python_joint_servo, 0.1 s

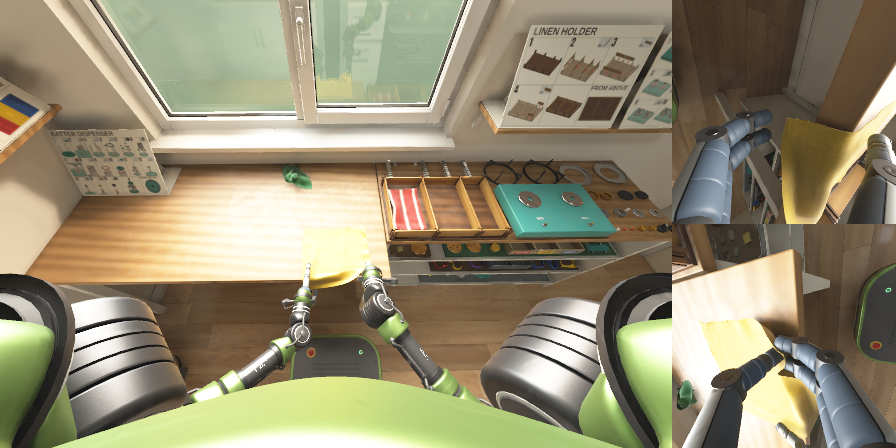R joints -36 -31 118 -55 -42 -116, 383 -116 835, 43 0 -90, -90 1 -43, 0, tips 0 -7 145, 12 -1 146, -12 0 146. L joints -47 -29 90 -103 -46 -51, 366 99 730, 62 -14 -77, 78 10 62, 101, tips 0 97 133, 12 -21 147, -12 -21 147. Torso joints 660. Base. Head 0 58. Camera 99 0 1651, 53 0 -85, 0 -100 0
right.servo_j([-0.634, -0.544, 2.065, -0.960, -0.727, -2.018])
right.gripper.move(0.000)
right.move_thumb(0.000, -0.007, 0.145)
right.move_index(0.012, -0.001, 0.146)
right.move_middle(-0.012, 0.000, 0.146)
left.servo_j([-0.828, -0.504, 1.577, -1.797, -0.795, -0.888])
left.gripper.move(0.101)
left.move_thumb(0.000, 0.097, 0.133)
left.move_index(0.012, -0.021, 0.147)
left.move_middle(-0.012, -0.021, 0.147)
torso.move(0.660)
base.move(0.000, 0.000, 0.000)
head.move(-0.001, 1.013)

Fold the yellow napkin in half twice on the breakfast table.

right.move_thumb(0.000, 0.022, 0.127)
right.move_index(0.012, -0.023, 0.132)
right.move_middle(-0.012, -0.023, 0.133)
left.servo_j([-0.706, -0.461, 1.558, -1.858, -0.684, -0.882])
left.move_thumb(0.000, 0.097, 0.132)
